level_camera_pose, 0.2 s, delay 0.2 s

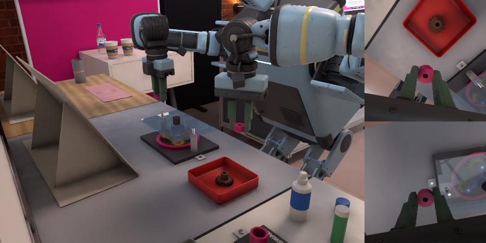R -83 298 944, 0 100 0, 60 0 -80, 26. L 125 295 679, 0 100 0, -89 1 46, 25. Base. Camera 413, -2 38 92, 100 4 0
R479575486500600500560500420026 L531574420500600500411501546025 B500500500

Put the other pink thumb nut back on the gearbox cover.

R481575476500600500598500482014 L512574433500600500401500515013
